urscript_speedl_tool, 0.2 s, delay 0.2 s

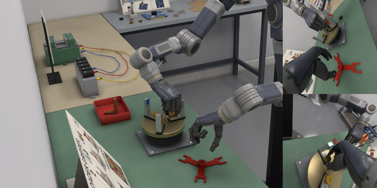R 59 714 1278, 1 100 0, 80 -1 -60, 9, tips 12 29 125, 18 63 126, 7 44 69, -10 41 62, -22 41 56. L 153 736 1086, -23 96 -14, 73 8 -67, 46, tips 15 -16 124, 23 -77 125, 6 -77 125, -10 -41 66, -22 -39 59. Base. Camera 1673, -3 44 90, 100 8 0

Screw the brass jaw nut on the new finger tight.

speedl(in_tool([0.000, 0.000, 0.000, 0.00, 0.00, 0.00]), a=5) # right
rq_move(213) # right
set_thumb([-0.003, -0.016, -0.001]) # right
set_index([0.004, 0.013, 0.000]) # right
set_middle([0.000, 0.000, 0.000]) # right
set_ring([0.000, 0.000, 0.000]) # right
set_little([0.000, 0.000, 0.000]) # right
speedl(in_tool([0.000, 0.000, 0.000, 0.00, 0.00, 0.00]), a=5) # left
rq_move(132) # left
set_thumb([0.000, 0.000, 0.000]) # left
set_index([0.000, 0.000, 0.000]) # left
set_middle([0.000, 0.000, 0.000]) # left
set_ring([0.000, 0.000, 0.000]) # left
set_little([0.000, 0.000, 0.000]) # left
set_base([0.000, 0.000, 0.00])
